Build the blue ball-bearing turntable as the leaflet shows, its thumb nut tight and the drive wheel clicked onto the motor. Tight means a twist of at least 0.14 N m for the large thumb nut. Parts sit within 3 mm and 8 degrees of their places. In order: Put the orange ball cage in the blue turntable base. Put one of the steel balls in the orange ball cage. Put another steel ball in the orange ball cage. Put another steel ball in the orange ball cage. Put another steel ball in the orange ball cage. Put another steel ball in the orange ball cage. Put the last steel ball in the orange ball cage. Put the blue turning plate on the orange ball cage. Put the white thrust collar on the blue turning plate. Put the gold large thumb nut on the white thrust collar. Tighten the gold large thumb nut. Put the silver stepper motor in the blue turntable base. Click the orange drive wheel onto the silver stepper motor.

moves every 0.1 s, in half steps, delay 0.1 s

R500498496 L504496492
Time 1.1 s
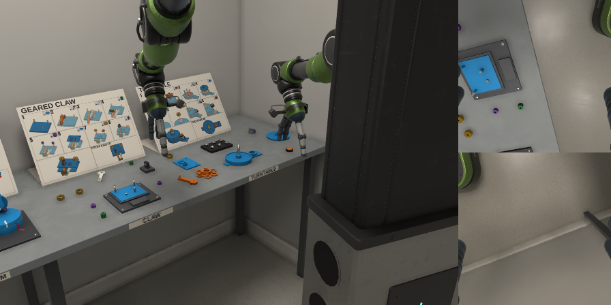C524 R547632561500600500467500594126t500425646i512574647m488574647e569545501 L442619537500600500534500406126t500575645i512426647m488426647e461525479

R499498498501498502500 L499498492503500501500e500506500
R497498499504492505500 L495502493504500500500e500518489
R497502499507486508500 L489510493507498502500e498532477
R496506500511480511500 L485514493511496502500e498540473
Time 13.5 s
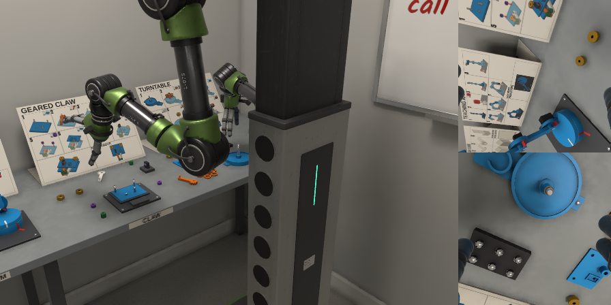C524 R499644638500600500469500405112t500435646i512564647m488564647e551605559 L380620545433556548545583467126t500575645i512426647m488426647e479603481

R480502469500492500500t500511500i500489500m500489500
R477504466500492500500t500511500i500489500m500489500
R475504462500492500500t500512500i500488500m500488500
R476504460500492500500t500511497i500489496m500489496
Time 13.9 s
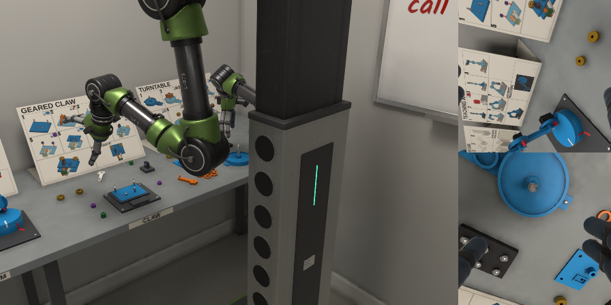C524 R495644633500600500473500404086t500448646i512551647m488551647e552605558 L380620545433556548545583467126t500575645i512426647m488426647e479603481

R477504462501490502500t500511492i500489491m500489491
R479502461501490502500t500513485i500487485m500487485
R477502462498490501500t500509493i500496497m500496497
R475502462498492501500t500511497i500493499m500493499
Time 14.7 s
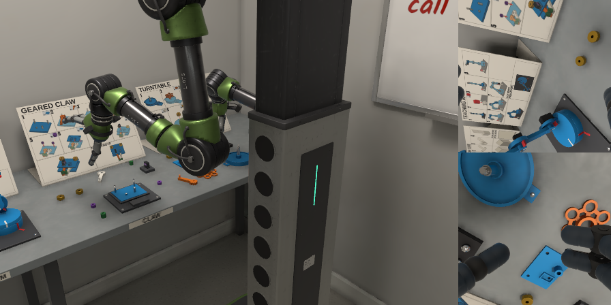C524 R487646620500600500484500401042t500471631i512530633m488530633e555605557 L380620545433556548545583467126t500575645i512426647m488426647e479603481

R473506463500488500500t500497499i500501498m500501498
R473510463500490500500
R474514465499490503500
R477516466499492503500
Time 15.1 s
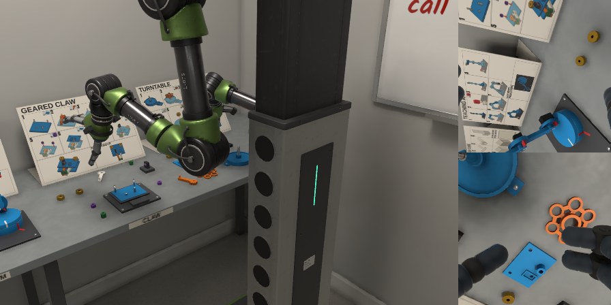C524 R482647614501600500490501401045t500469630i512530631m488530631e556605557 L380620545433556548545583467126t500575645i512426647m488426647e479603481

R479518467499492503500
R480522469500494500500
R480528469500494500500
R479530472500494500500
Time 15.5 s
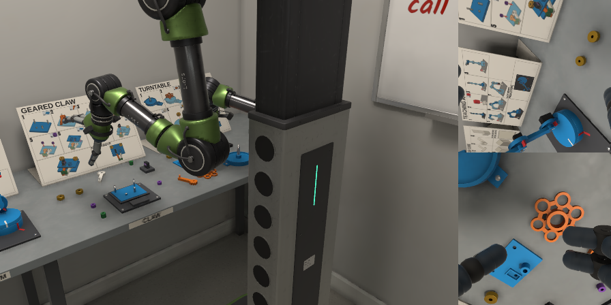C524 R478651609500600500494500400046t500468630i512531631m488531631e556605557 L380620545433556548545583467126t500575645i512426647m488426647e479603481

R481532473500492500500
R484530474500492500500
R485528476500492500500
R485522478498494501500
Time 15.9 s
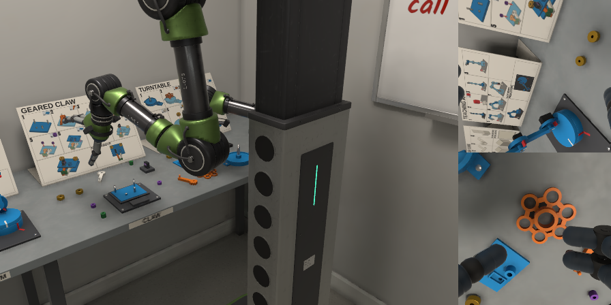C524 R475656605501600500499500400046t500468630i512531631m488531631e556605558 L380620545433556548545583467126t500575645i512426647m488426647e479603481

R489518483498494501500
R491514486
R495510491
R498504494501498502500
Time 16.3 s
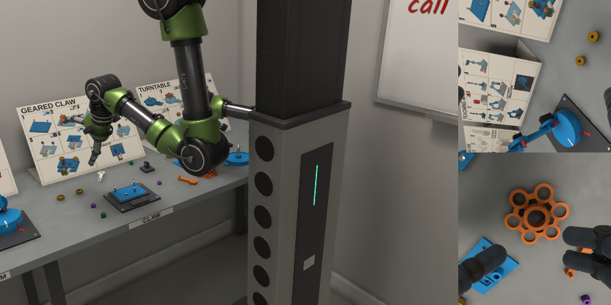C524 R473659602501600500502500400046t500468630i512531631m488531631e555605559 L380620545433556548545583467126t500575645i512426647m488426647e479603481

hold
hold
hold
R502506499500498500500t500504500i500496500m500496500
R502514499500494500500t500505498i500496499m500496499
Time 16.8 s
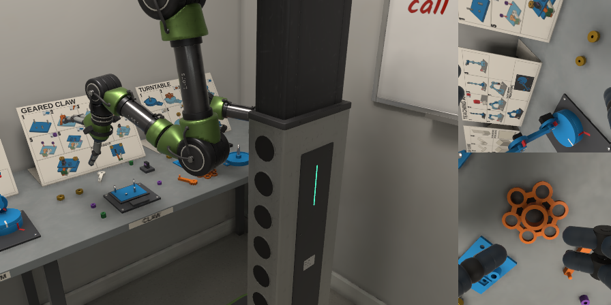C524 R473660601500600500503500400046t500468630i512531631m488531631e556605558 L380620545433556548545583467126t500575645i512426647m488426647e479603481

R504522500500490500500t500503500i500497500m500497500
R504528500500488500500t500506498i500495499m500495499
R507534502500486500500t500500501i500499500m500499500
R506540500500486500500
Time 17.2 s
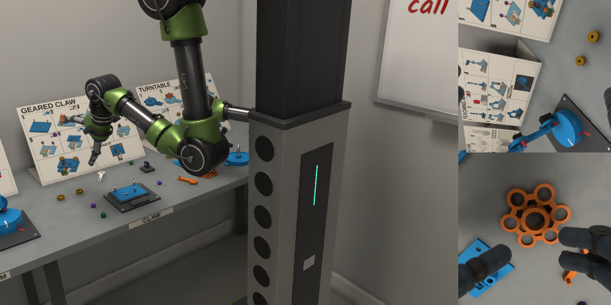C524 R473663602500600500507500400037t500473629i512527630m488527630e556605558 L380620545433556548545583467126t500575645i512426647m488426647e479603481

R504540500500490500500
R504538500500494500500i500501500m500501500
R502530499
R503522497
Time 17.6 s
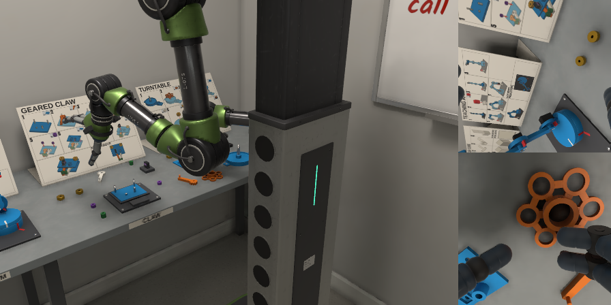C524 R473670602500600500514500401037t500472630i512526630m488526630e557605558 L380620545433556548545583467126t500575645i512426647m488426647e479603481

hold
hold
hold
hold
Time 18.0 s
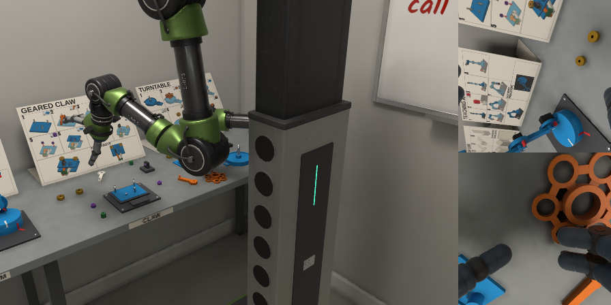C524 R474673601500600500514500401037t500472630i512527630m488527630e557605558 L380620545433556548545583467126t500575645i512426647m488426647e479603481

R502496495
R505492492
R510486486
R515484482
R521488475
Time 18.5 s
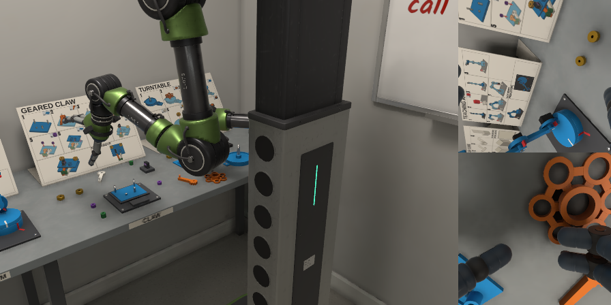C524 R474672600500600500514500401037t500472630i512527630m488527630e558604558 L380620545433556548545583467126t500575645i512426647m488426647e479603481

R527492469
R532496465
R530498465
R527504471
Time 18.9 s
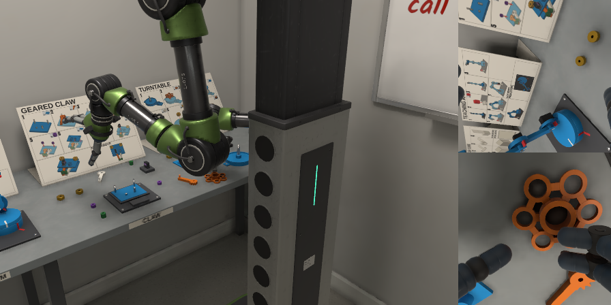C524 R478670596500600500514500401037t500472630i512527630m488527630e563604557 L380620545433556548545583467126t500575645i512426647m488426647e479603481

R519510478
R514516486
R508518493
R504514499
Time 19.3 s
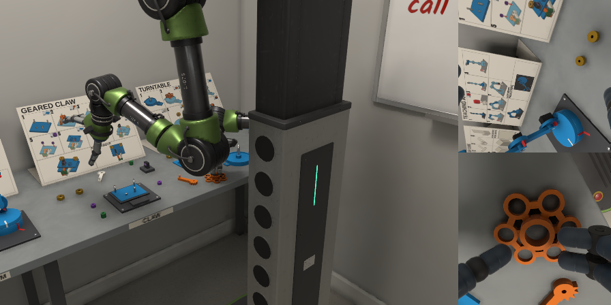C524 R482671592500600500514500401037t500472630i512527630m488527630e568603557 L380620545433556548545583467126t500575645i512426647m488426647e479603481

hold
hold
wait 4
R500500500
hold
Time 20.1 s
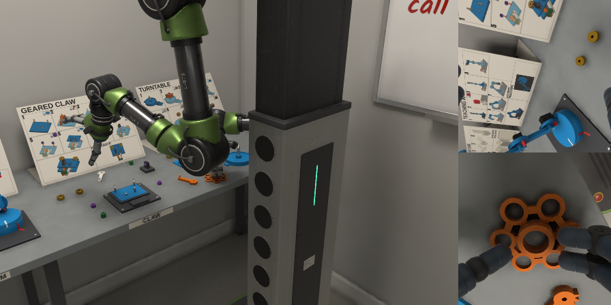C524 R482673592500600500514500401037t500472630i512527630m488527630e568603557 L380620545433556548545583467126t500575645i512426647m488426647e479603481

hold
R502500499
R504504499
R504506499
R504510499
R502508499
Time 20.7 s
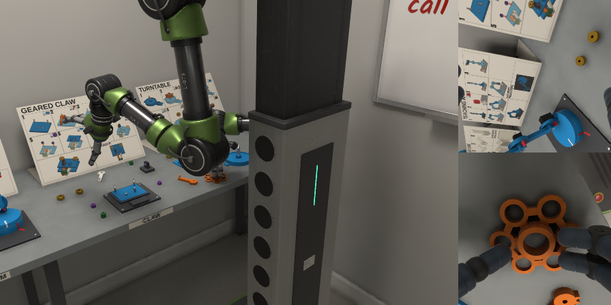C524 R482674592500600500514500401037t500472630i512527630m488527630e568603557 L380620545433556548545583467126t500575645i512426647m488426647e479603481

R500506500
R500504500
hold
R502502499
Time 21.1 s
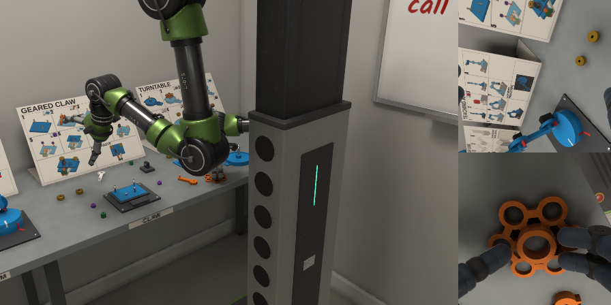C524 R482675592500600500514500401037t500472630i512527630m488527630e567603557 L380620545433556548545583467126t500575645i512426647m488426647e479603481

R502502499
R502502499
R502504499
hold
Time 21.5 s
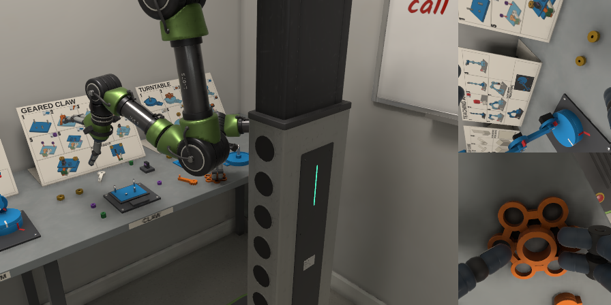C524 R482676592500600500514500401037t500472630i512527630m488527630e567603557 L380620545433556548545583467126t500575645i512426647m488426647e479603481

hold
R499502498
hold
hold
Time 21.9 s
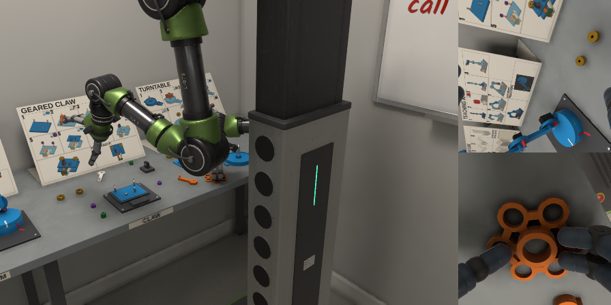C524 R482676592500600500514500401037t500472630i512527630m488527630e567603557 L380620545433556548545583467126t500575645i512426647m488426647e479603481

hold
hold
R502500499
R502502499
hold
R502502499
R502498499
Ri500501501m500501501
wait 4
Rt500505500i500495500m500495500
hold
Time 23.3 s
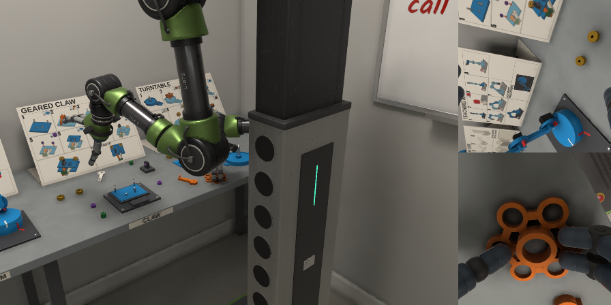C524 R482676592500600500514500401038t500472630i512527631m488527631e567603557 L380620545433556548545583467126t500575645i512426647m488426647e479603481

Rt500505500i500495500m500495500
Rt500500499i500495500m500499500
Ri500498500
Rt500503498i500499499m500498499
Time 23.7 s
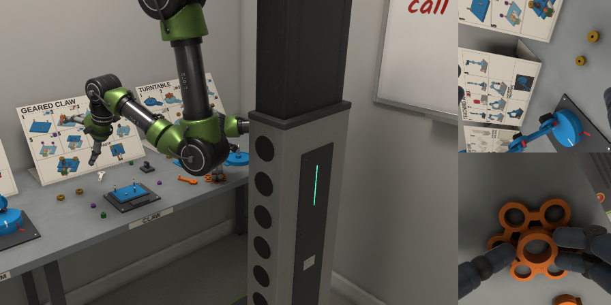C524 R482676592500600500514500401030t500476630i512523631m488523631e567603557 L380620545433556548545583467126t500575645i512426647m488426647e479603481

Rt500507498i500498499m500496499
Rt500505499i500499499m500497499
Rt500505499i500498499
Ri500497499
